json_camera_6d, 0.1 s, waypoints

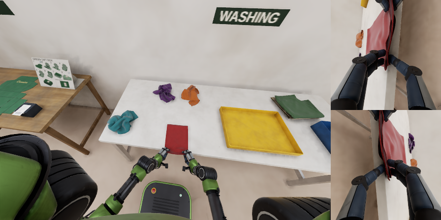R 142 319 828, -35 -40 84, 7 -91 -41, 3, tips 0 -8 146, 12 10 148, -12 13 147. L 13 303 838, 57 -30 76, -6 91 41, 2, tips 0 12 146, 12 -7 147, -12 -8 148. Base. Head 8 52. Camera 861, 0 -62 -79
{"right": {"position": [0.142, 0.319, 0.828], "rotation": [-0.933, 0.086, -0.350, 0.069, -0.910, -0.408], "gripper": 0.003, "thumb": [0.000, -0.008, 0.146], "index": [0.012, 0.010, 0.148], "middle": [-0.012, 0.013, 0.147]}, "left": {"position": [0.013, 0.303, 0.838], "rotation": [0.819, 0.280, -0.501, -0.064, 0.912, 0.406], "gripper": 0.002, "thumb": [0.000, 0.012, 0.146], "index": [0.012, -0.007, 0.147], "middle": [-0.012, -0.008, 0.148]}, "base": [0.000, 0.000, 0.000], "head": [0.140, 0.907]}

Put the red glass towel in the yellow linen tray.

{"right": {"position": [0.146, 0.279, 0.797], "rotation": [-0.934, 0.091, -0.346, 0.067, -0.905, -0.419], "gripper": 0.000, "thumb": [0.000, 0.008, 0.139], "index": [0.012, -0.003, 0.142], "middle": [-0.012, 0.000, 0.142]}, "left": {"position": [0.019, 0.264, 0.808], "rotation": [0.818, 0.288, -0.499, -0.062, 0.905, 0.420], "gripper": 0.000, "thumb": [0.000, -0.005, 0.139], "index": [0.012, 0.005, 0.142], "middle": [-0.012, 0.006, 0.141]}, "base": [0.000, 0.000, 0.000], "head": [0.145, 0.906]}
